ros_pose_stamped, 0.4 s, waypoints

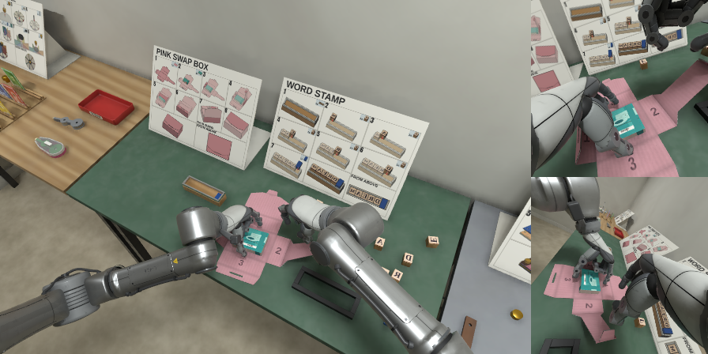R 638 -133 133, 5 22 -98, 47 86 21, 14, tips 16 29 123, 18 73 124, 7 47 80, -11 43 71. L 627 -17 36, -2 -31 -95, -100 0 3, 58, tips 10 0 133, 16 -102 135, 7 -47 80, -11 -43 72. Base. Camera 220 -265 918, 55 26 -79, 36 -93 -6
right_pose: {position: {x: 0.6382, y: -0.1334, z: 0.1326}, orientation: {x: -0.245, y: -0.963, z: -0.112, w: 0.001}}
right_gripper: {position: 0.0143}
right_thumb: {thumb_x: 0.0161, thumb_y: 0.0292, thumb_z: 0.1226}
right_index: {index_x: 0.0177, index_y: 0.0726, index_z: 0.1240}
right_middle: {middle_x: 0.0069, middle_y: 0.0467, middle_z: 0.0803}
right_ring: {ring_x: -0.0107, ring_y: 0.0433, ring_z: 0.0713}
left_pose: {position: {x: 0.6265, y: -0.0172, z: 0.0364}, orientation: {x: 0.700, y: -0.697, z: 0.100, w: 0.118}}
left_gripper: {position: 0.0583}
left_thumb: {thumb_x: 0.0103, thumb_y: 0.0001, thumb_z: 0.1334}
left_index: {index_x: 0.0164, index_y: -0.1020, index_z: 0.1353}
left_middle: {middle_x: 0.0065, middle_y: -0.0468, middle_z: 0.0800}
left_ring: {ring_x: -0.0106, ring_y: -0.0430, ring_z: 0.0717}
base: {forward: 0.0000, left: 0.0000, turn_left: 0.000}

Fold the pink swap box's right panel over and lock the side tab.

right_pose: {position: {x: 0.6386, y: -0.1475, z: 0.1245}, orientation: {x: -0.256, y: -0.960, z: -0.112, w: 0.008}}
right_gripper: {position: 0.0138}
right_thumb: {thumb_x: 0.0160, thumb_y: 0.0291, thumb_z: 0.1226}
right_index: {index_x: 0.0177, index_y: 0.0727, index_z: 0.1241}
right_middle: {middle_x: 0.0069, middle_y: 0.0471, middle_z: 0.0798}
right_ring: {ring_x: -0.0107, ring_y: 0.0433, ring_z: 0.0714}
left_pose: {position: {x: 0.6157, y: 0.0030, z: 0.0514}, orientation: {x: 0.755, y: -0.635, z: 0.140, w: 0.083}}
left_gripper: {position: 0.0385}
left_thumb: {thumb_x: 0.0141, thumb_y: -0.0145, thumb_z: 0.1264}
left_index: {index_x: 0.0164, index_y: -0.0885, index_z: 0.1293}
left_middle: {middle_x: 0.0065, middle_y: -0.0468, middle_z: 0.0801}
left_ring: {ring_x: -0.0106, ring_y: -0.0430, ring_z: 0.0718}
